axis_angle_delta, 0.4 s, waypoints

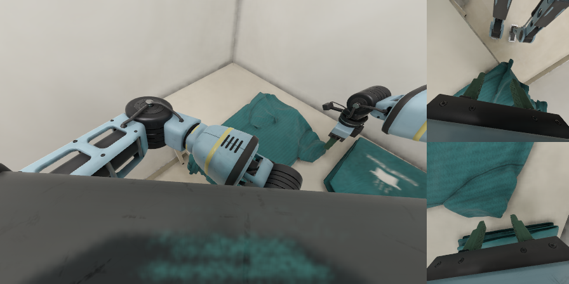R 489 -460 873, -6 -14 -99, 74 -67 5, 55. L 219 -105 882, -2 6 -100, 9 99 6, 56. Base. Camera 142 5 1372, 53 4 -85, 7 -100 0

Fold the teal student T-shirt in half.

right position: 0.0 0.2 -2.7; rotation: 0.99 -0.11 0.00 3.3
left position: 0.2 0.1 -2.2; rotation: -0.10 0.15 -0.98 23.2; gripper: 5.0
base: 0.0 0.0 0.0
